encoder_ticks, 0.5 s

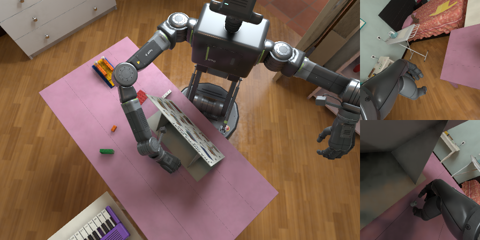R joints 97 26 -118 72 136 -40 -63, 556 -69 42, 0 -1 -100, 12 99 -1, 19, tips 16 23 124, 15 70 126, 7 44 74, -10 40 66, -21 39 60. L joints 94 80 -39 112 81 -108 39, 391 429 408, 0 -1 -100, -97 -25 0, 26, tips 15 -26 124, 21 -67 126, 4 -67 125, -12 -68 122, -28 -70 109. Torso joints 221. Base. Camera 776 15 1223, -35 -10 -93, -33 94 3
3148,2339,706,2863,3594,1597,1335,19,16,23,124,15,70,126,7,44,74,-10,40,66,-21,39,60,3113,2956,1604,3325,2970,818,2491,26,15,-26,124,21,-67,126,4,-67,125,-12,-68,122,-28,-70,109,221,0,0,2048

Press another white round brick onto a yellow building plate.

3115,2332,717,2839,3585,1604,1318,19,15,23,124,15,70,126,7,44,74,-10,40,66,-21,39,59,3114,2956,1604,3325,2971,818,2491,26,15,-26,124,21,-67,126,4,-67,125,-12,-69,122,-28,-70,109,221,0,0,2048
